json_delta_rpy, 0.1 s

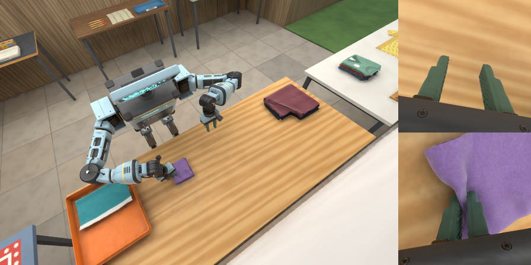R 489 -82 823, 0 37 -93, 0 93 37, 8. L 405 254 951, 15 -1 -99, 0 -100 1, 40. Base. Camera 969 -97 1874, -52 24 -82, 52 85 -8

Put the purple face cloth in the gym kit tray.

{"right": {"position": {"x": -0.9, "y": 0.1, "z": 6.2}, "grip": 0.04}}
